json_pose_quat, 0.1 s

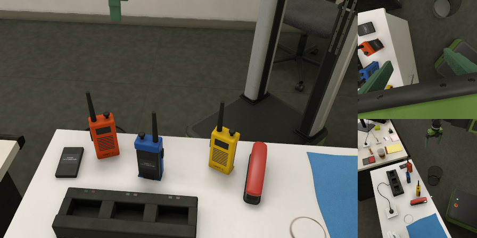R 671 -30 1090, 7 0 -100, -66 -75 -5, 110. Camera 1072 664 1453, -47 -56 -68, -76 64 1
{"arm": {"position": [0.671, -0.030, 1.090], "rotation": [0.014, -0.935, 0.353, -0.033], "gripper": 0.110}}

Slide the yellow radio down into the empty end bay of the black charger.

{"arm": {"gripper": 0.104}}
